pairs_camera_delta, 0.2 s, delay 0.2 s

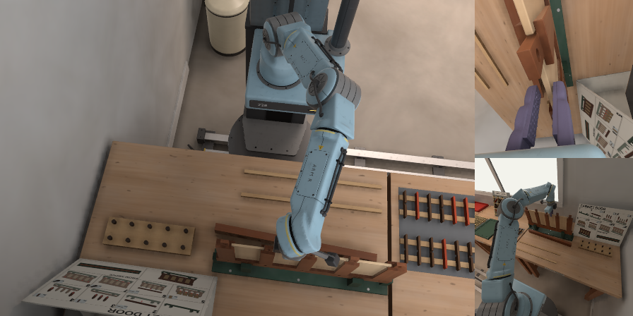R 128 232 1033, 2 41 91, -13 90 -41, 16. Base. Camera 1287, -2 -41 -91

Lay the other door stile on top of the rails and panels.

position x=-1 y=-2 z=-9 | base forward=+0 left=+0 turn_left=+0.0
